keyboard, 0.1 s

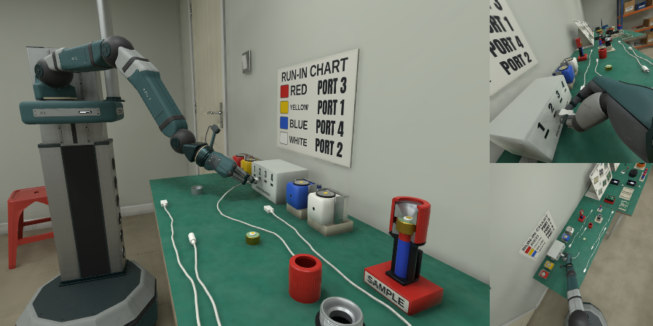R 17 209 755, 80 55 25, 27 5 -96, 5, tips 16 32 124, 16 58 125, 7 46 63. Base. Camera 1060, 0 21 98, 100 1 0

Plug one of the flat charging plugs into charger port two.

> x5 thumb 0 3 -2 index 1 -4 -2
